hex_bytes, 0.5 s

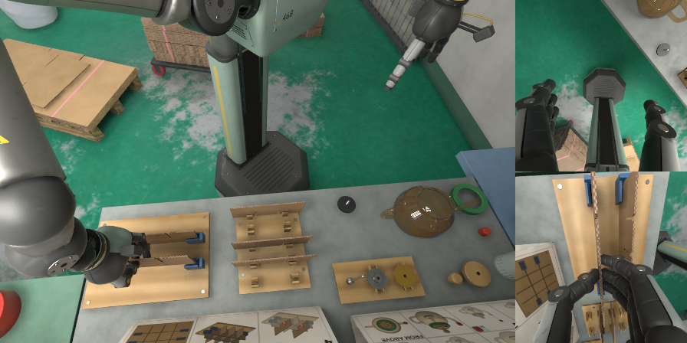R -258 544 99, -1 100 10, -9 -10 99, 0, tips 0 -9 144, 23 7 146, 0 6 147, -23 6 146. L 344 403 500, 0 100 0, -71 0 -70, 126, tips 0 76 145, 23 -74 147, 0 -74 147, -23 -74 147. Base. Camera 673, -1 87 49, 100 1 0

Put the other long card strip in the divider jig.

7FA8048487FC81E7D4FFF800800800800800800800800800800800800800800800800800800000800800800800800800800800800800800800800800800
